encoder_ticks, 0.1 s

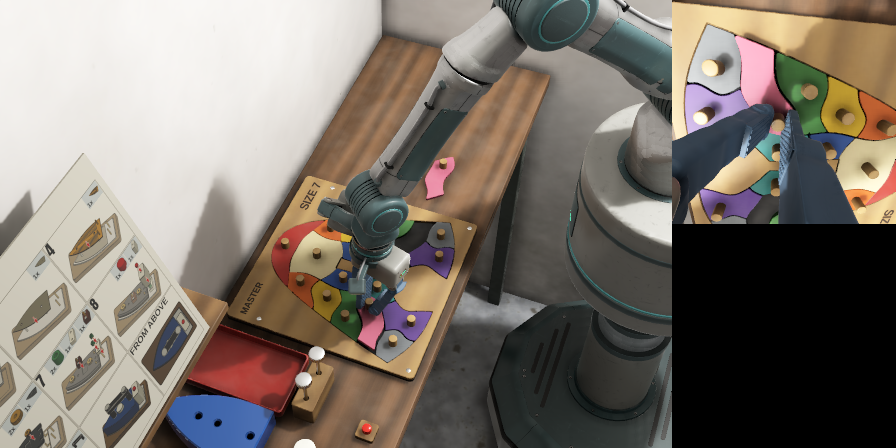R joints -44 42 105 -2 28 149, 433 387 30, 7 4 -100, 97 -22 6, 13. Torso joints 173. Camera 76 1197 1336, 28 -56 -78, -92 -39 -5
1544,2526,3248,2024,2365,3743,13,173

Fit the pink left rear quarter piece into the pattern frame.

1544,2528,3246,2024,2364,3743,10,173
